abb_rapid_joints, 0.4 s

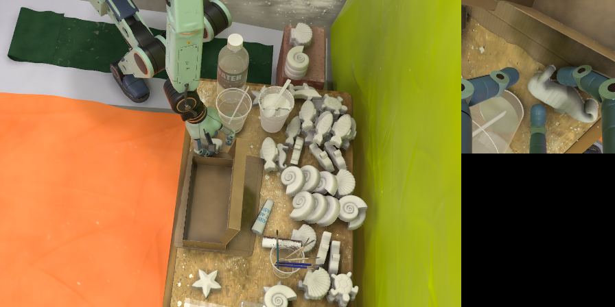R joints 22 70 88 -91 -26 -147, 466 -127 27, 24 29 -93, -73 -57 -37, 45, tips 0 -31 146, 27 15 147, -27 15 147. Torso joints 30. Camera 1136 -763 1697, -33 34 -88, 65 76 5
MoveAbsJ [22.2,70.5,88.1,-91.4,-26.1,-146.8], vmax, fine, tool0;
g_MoveTo 45.3;
Set_thumb [0.0,-30.6,146.4];
Set_index [26.6,15.3,146.6];
Set_middle [-26.5,15.2,146.6];
Set_torso [30.0];

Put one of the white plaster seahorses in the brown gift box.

MoveAbsJ [22.2,70.8,87.7,-91.4,-26.0,-146.8], vmax, fine, tool0;
g_MoveTo 29.3;
Set_thumb [0.0,-22.0,146.4];
Set_index [19.7,10.7,146.6];
Set_middle [-19.6,10.7,146.6];
